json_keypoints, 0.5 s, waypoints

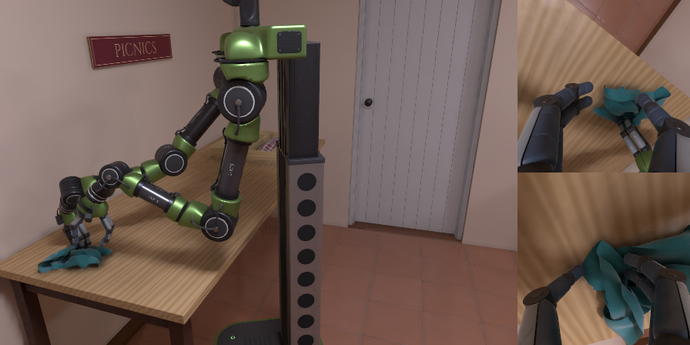R 689 -56 19, -7 0 -100, -74 67 5, 57, tips 0 -37 146, 12 36 146, -12 37 147. L 565 122 123, 11 0 -99, 99 0 11, 64, tips 0 58 146, 12 -23 147, -12 -23 147. Base. Camera 165 1263 726, -10 -93 -34, -99 12 -3
{"right": {"points": [697.2, -56.0, 139.1, 717.1, -81.3, 17.3, 660.4, -30.0, 21.5], "thumb": [0.0, -37.2, 145.6], "index": [11.5, 36.4, 146.5], "middle": [-11.5, 36.5, 146.8]}, "left": {"points": [552.5, 121.3, 241.9, 607.3, 121.6, 127.1, 523.5, 121.5, 118.0], "thumb": [0.0, 58.1, 145.6], "index": [11.5, -23.2, 146.6], "middle": [-11.5, -23.3, 146.7]}, "base": [0.0, 0.0, 0.000]}

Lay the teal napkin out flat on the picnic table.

{"right": {"points": [696.5, -56.6, 135.1, 714.0, -79.6, 13.5, 662.2, -32.9, 17.3], "thumb": [0.0, -32.7, 145.2], "index": [11.5, 32.5, 146.5], "middle": [-11.5, 32.0, 146.8]}, "left": {"points": [552.5, 121.2, 241.8, 607.4, 121.6, 127.1, 523.6, 121.6, 118.0], "thumb": [0.0, 57.6, 145.8], "index": [11.5, -23.6, 146.7], "middle": [-11.5, -24.0, 146.8]}}
